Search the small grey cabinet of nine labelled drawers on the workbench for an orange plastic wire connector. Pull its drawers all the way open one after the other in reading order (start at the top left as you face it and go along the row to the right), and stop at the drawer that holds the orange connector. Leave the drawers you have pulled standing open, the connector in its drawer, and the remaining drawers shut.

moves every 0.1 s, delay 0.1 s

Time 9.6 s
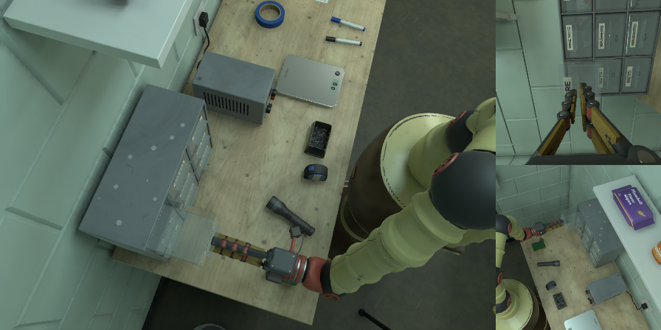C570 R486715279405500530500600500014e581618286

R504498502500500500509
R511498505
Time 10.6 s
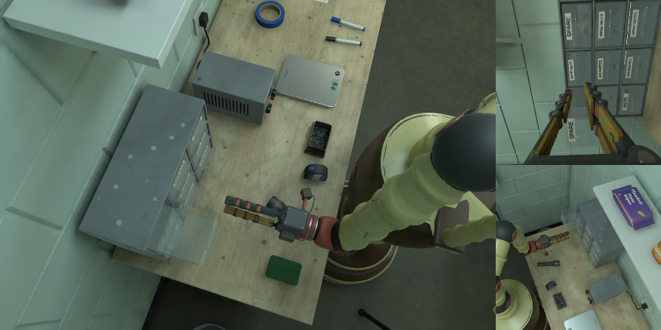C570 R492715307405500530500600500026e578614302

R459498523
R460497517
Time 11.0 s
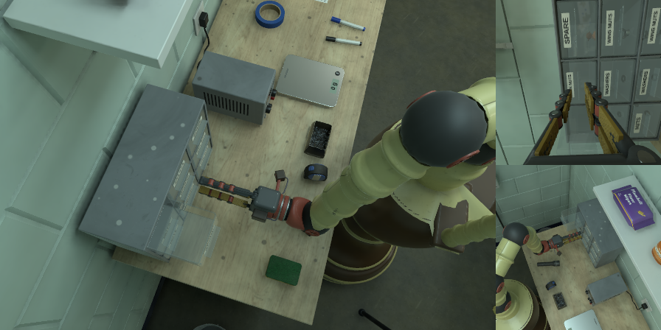C570 R474715316405499531499600501026e570616309

R483498506500500500491
R491498504
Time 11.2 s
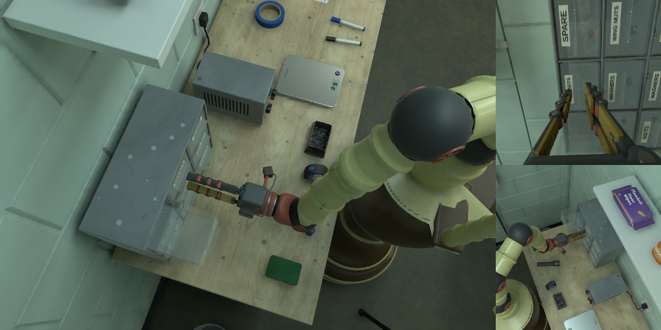C570 R469715318405499531499600501026e568617311

R496498502
hold
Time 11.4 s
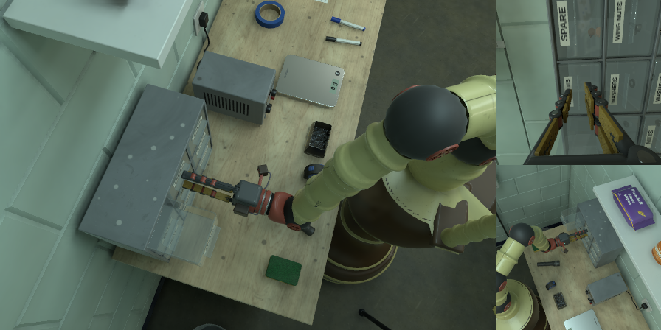C570 R467715318405499531500600501026e568617311

hold
R502498500500500500483
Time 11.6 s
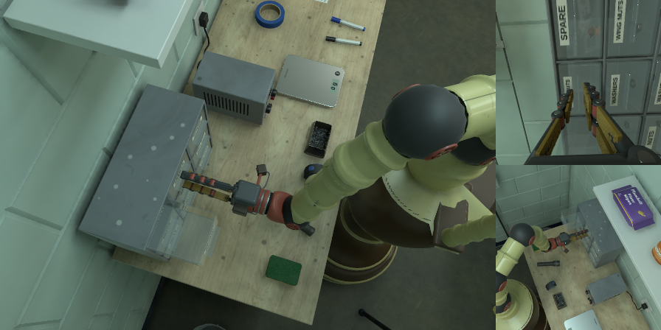C570 R467715318405499531500600501017e568617311

hold
hold
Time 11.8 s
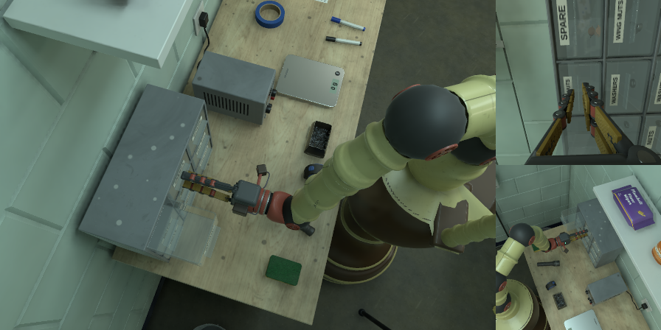C570 R467715318405500531500600501011e568617311

R501498501
hold
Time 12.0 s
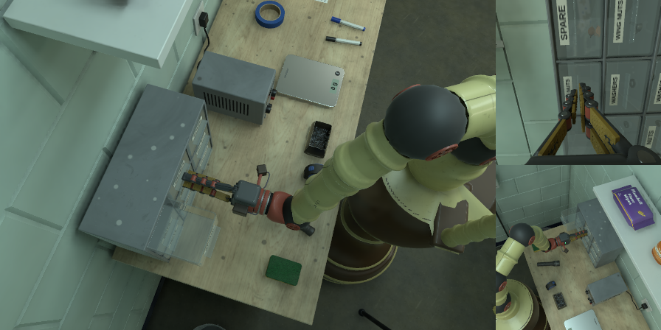C570 R467715318405500531500600501003e568617311

hold
hold
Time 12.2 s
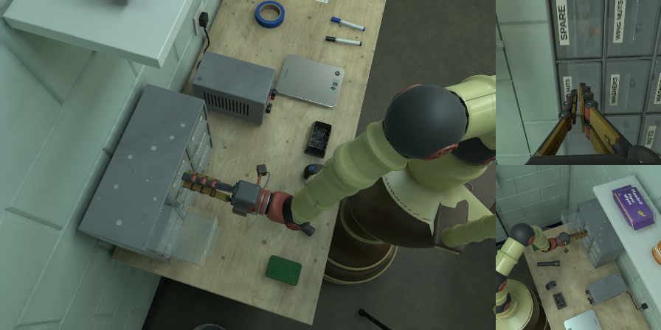C570 R467715318405500531500600501003e568617311

hold
R507498499
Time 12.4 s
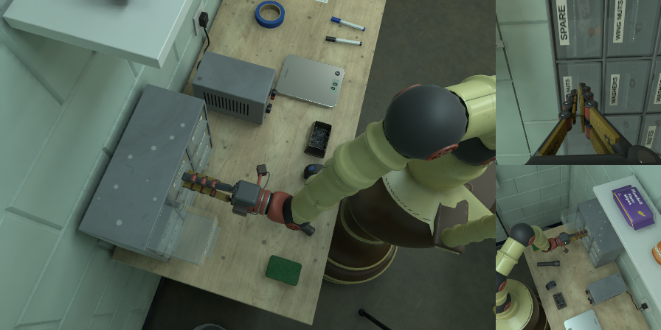C570 R467715318405500531500600501003e568617311

R515498497
R526498493
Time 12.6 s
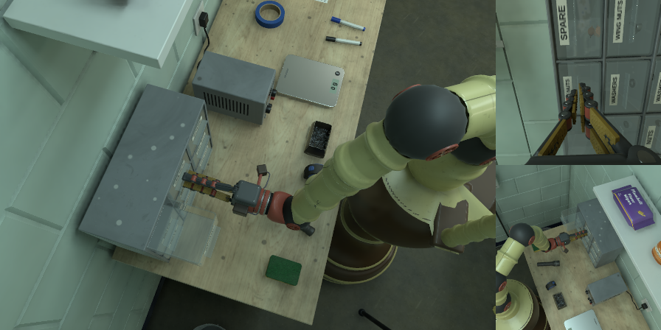C570 R468715318405500531500600501003e569617310

R535498491
R541498489
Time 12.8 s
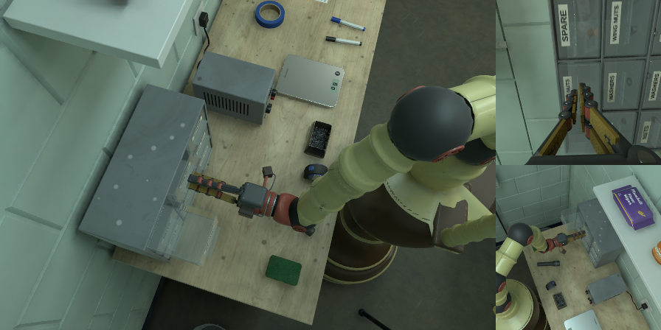C570 R474715316405500531500600501003e572615308

R542498489
R538498490
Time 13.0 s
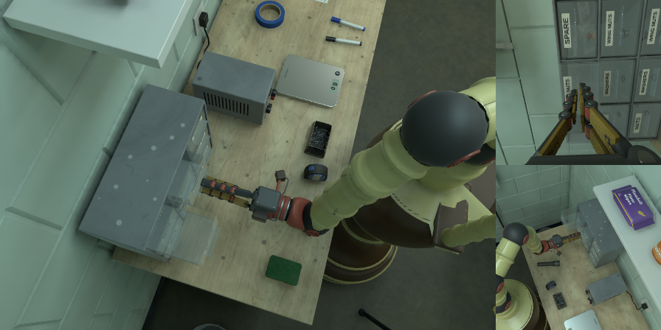C570 R483715313405500531500600501003e576614305

R532498492
R524498495
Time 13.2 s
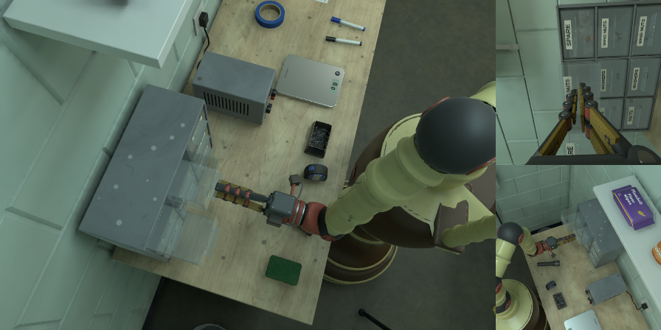C570 R491715311405500531500600501003e579613303

R516498497
R510498499
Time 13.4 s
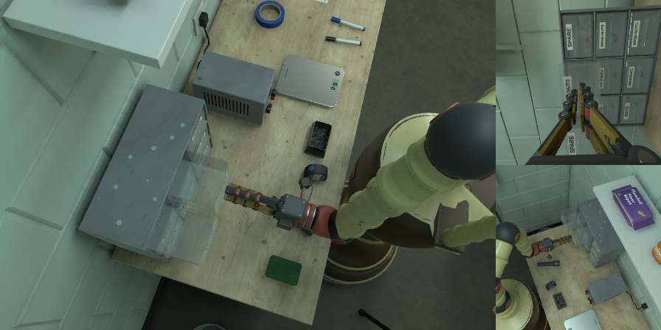C570 R495715309405500531500600501003e581613301

R506498500
hold
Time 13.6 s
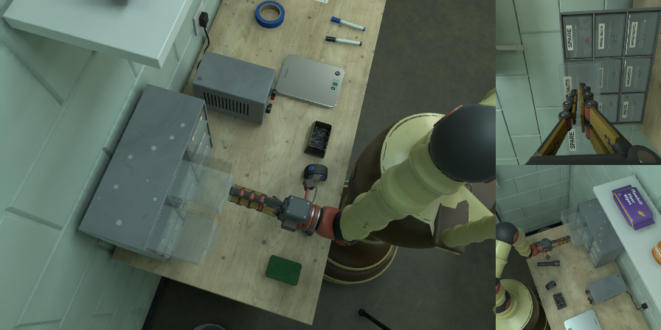C570 R497715309405500531500600501003e582613301

hold
R502498501
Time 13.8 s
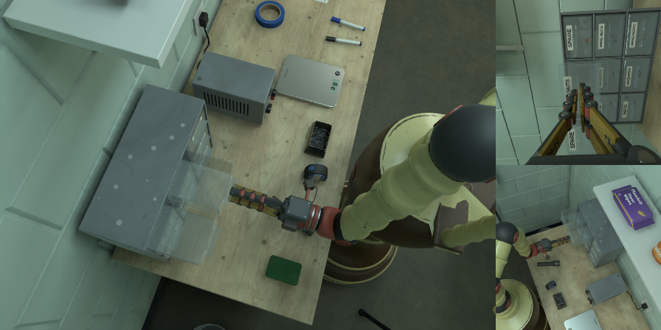C570 R497715309405500531500600501003e582613301

hold
hold
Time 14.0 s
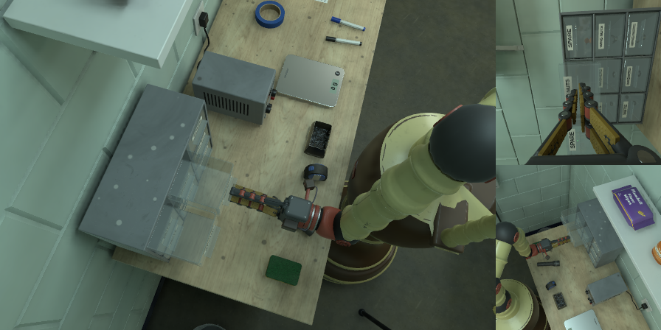C570 R497715309405500531500600501003e582613301

hold
R502498501500500500514
R502498501500500500511
hold
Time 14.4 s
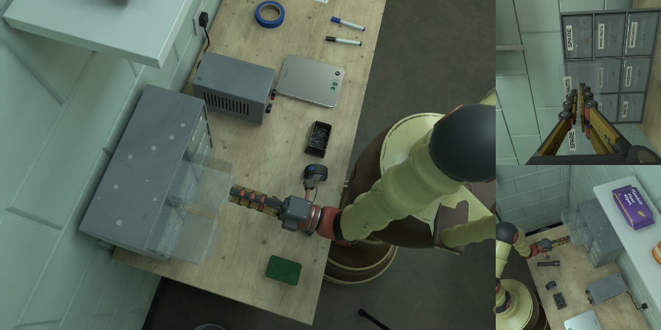C570 R497715309405500531500600500003e582613301

hold
hold
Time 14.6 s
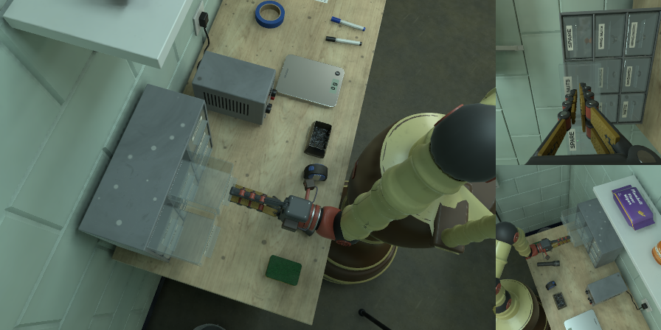C570 R497715309405500531500600501012e582613301

hold
R503499502500500500509
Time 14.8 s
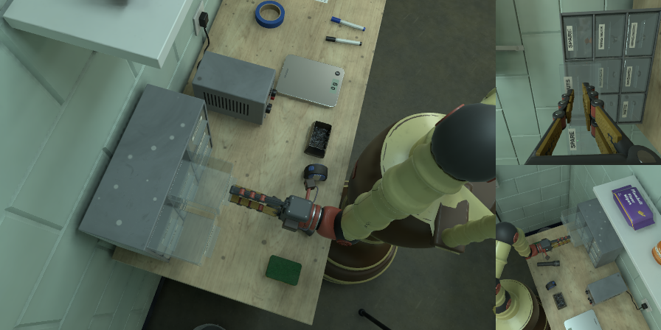C570 R497715309405500531500600501017e582613301

R510499506
R517498515500499500500
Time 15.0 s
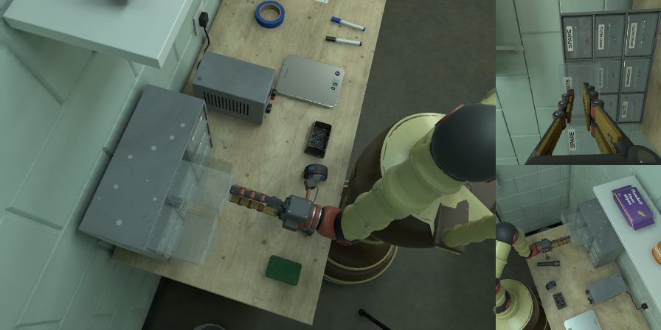C570 R498715310405500531500600501017e582613301

R519498530
R517497544
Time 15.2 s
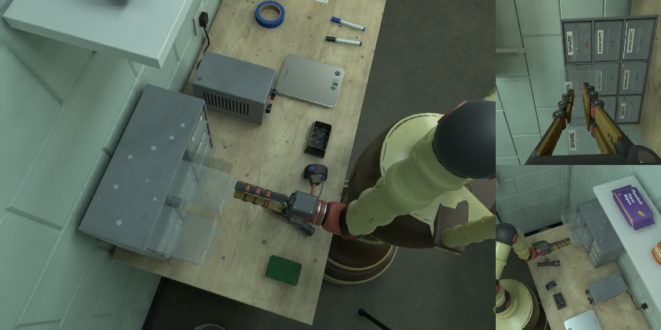C570 R502715315405500530500600501020e583612305

R512498552
R502499551
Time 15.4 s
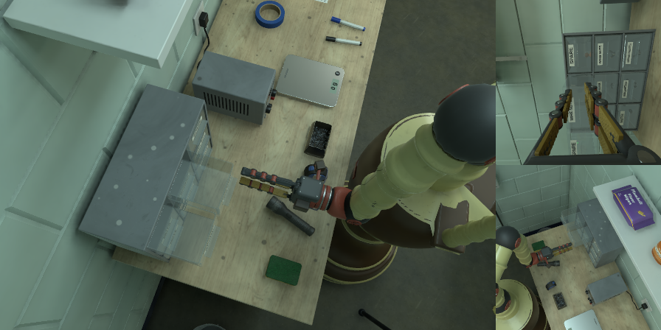C570 R505715327405500530501600501026e582611312

R487499546
R474500538
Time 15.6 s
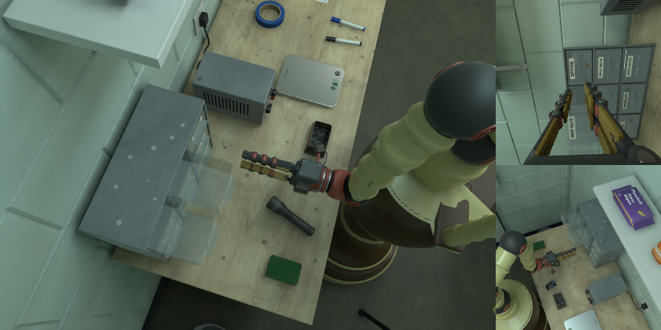C570 R502715337405500530500600500026e579611320

R463500528
R458499520
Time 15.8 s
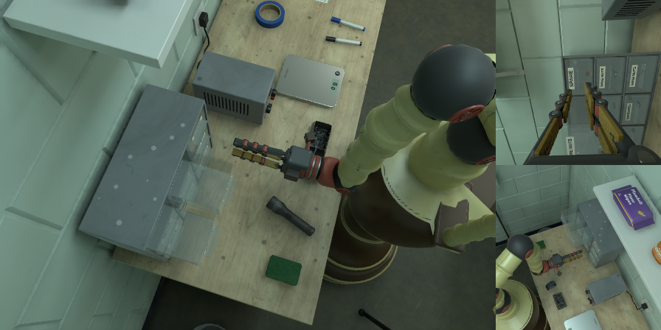C570 R494716343405500530500600501026e575612326

R459498515
R466497511
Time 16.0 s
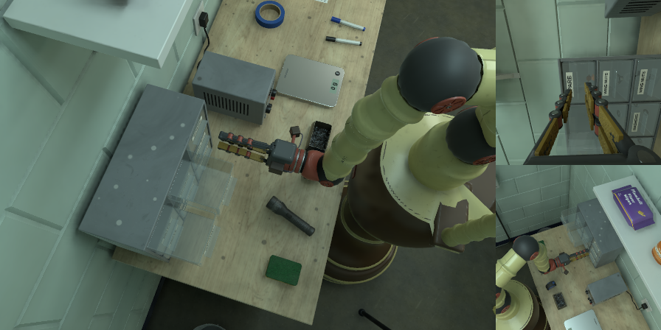C570 R485716347405500530500600501026e572613329

R476497508
R485497505499500500491
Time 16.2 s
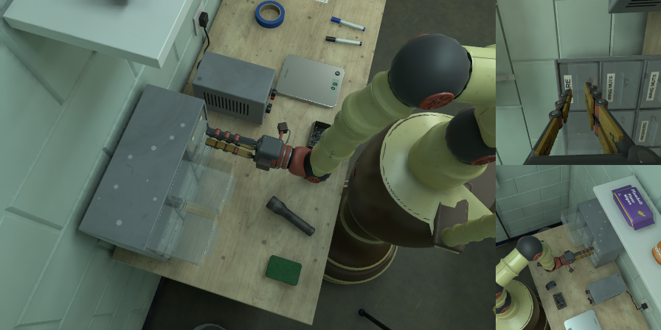C570 R479716349405500530500600501026e570614331

R493497502
R498498501
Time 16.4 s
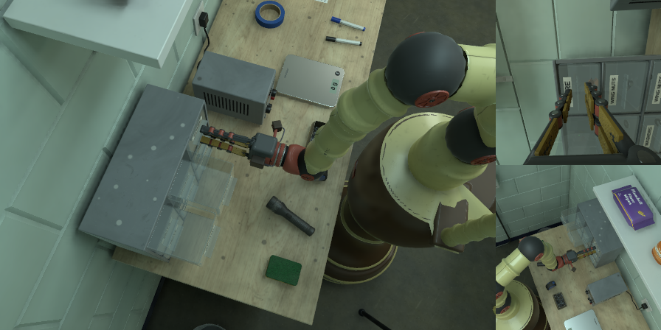C570 R477715349405500530500600500026e570614332

hold
R500498501
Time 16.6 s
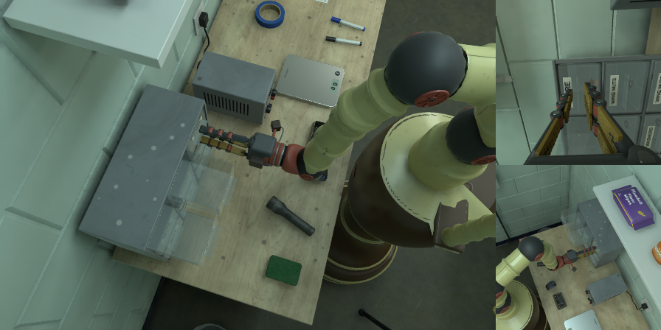C570 R477715349405500530500600500017e570614332

R500498501500500500483
hold
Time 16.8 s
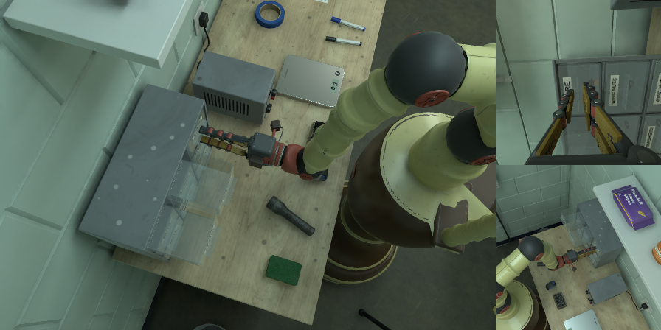C570 R476715350405500530500600500014e570614332

hold
hold
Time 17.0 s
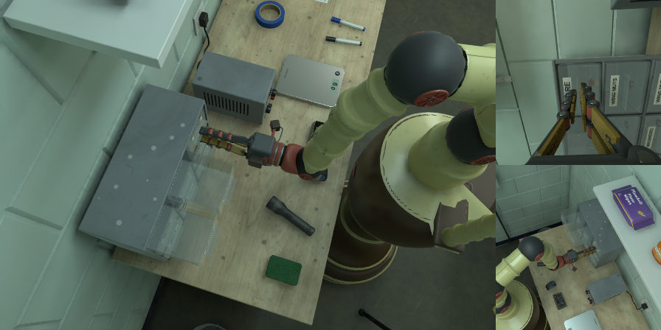C570 R476715350405500530500600500003e570614332

hold
hold
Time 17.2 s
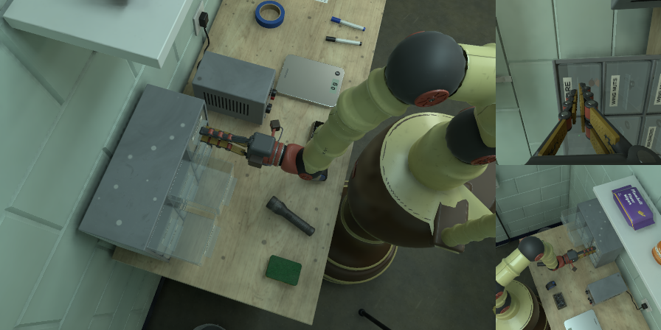C570 R476715350405500530500600500003e570614332

hold
hold
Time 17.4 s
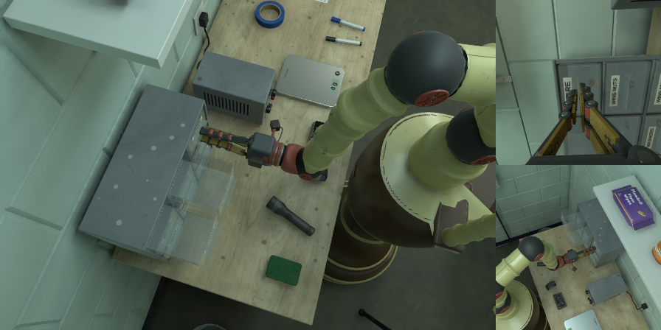C570 R476715350405500530500600500003e570614332

R508499499
R516499496
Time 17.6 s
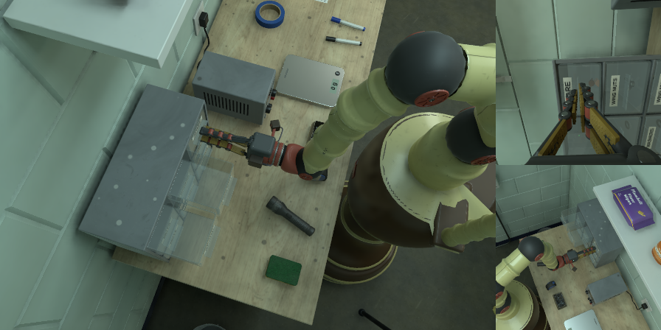C570 R477715349405500530500600500003e570614331

R527499493
R535499491
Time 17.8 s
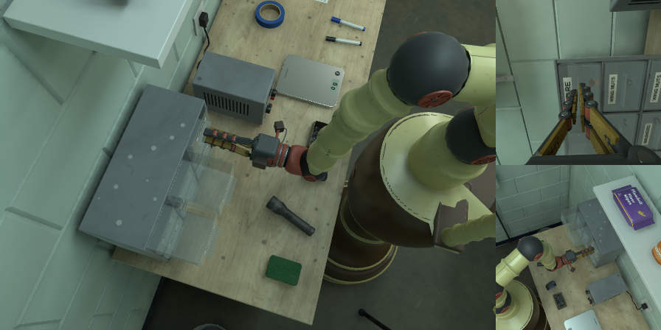C570 R482715348405500530500600500003e572613330

R542499489
R544499488
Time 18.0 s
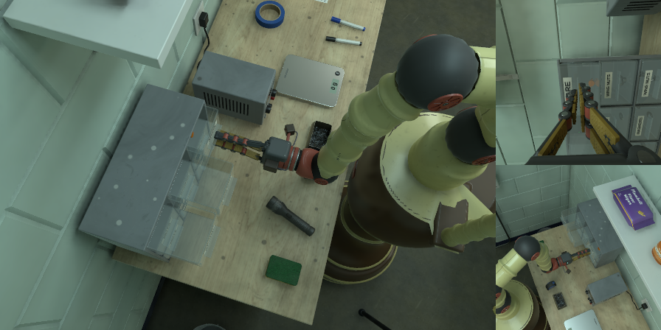C570 R490715345405500530500600500003e575612328

R539499489
R532499492
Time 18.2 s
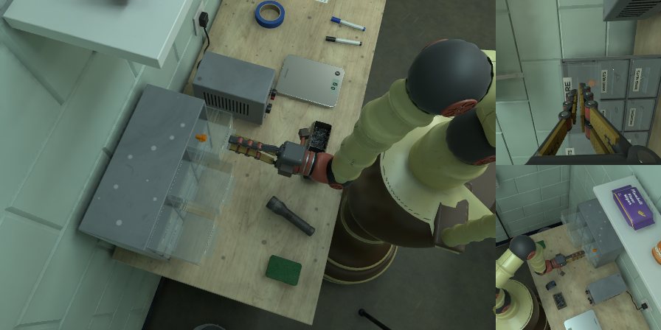C570 R499715343405500531500600500003e577612325

R523499494
R516499496
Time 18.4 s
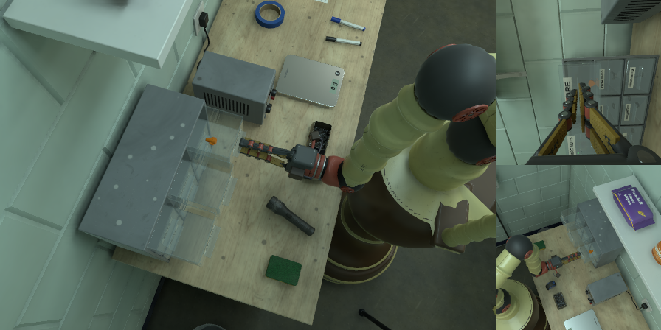C570 R504715341405500531500600500003e579611323

R510499498
R507499499
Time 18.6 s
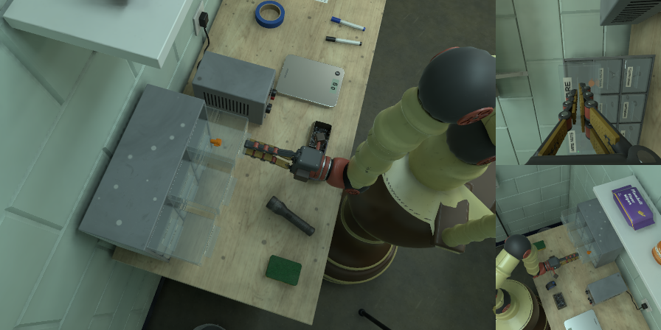C570 R506715340405500531500600500003e580611322

hold
hold
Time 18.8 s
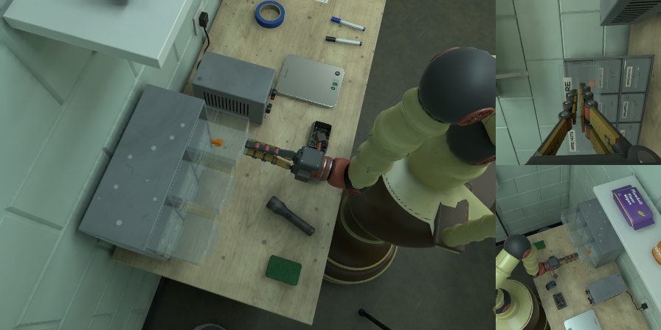C570 R506715340405500531500600500003e580611322

R502498500500500500500
hold
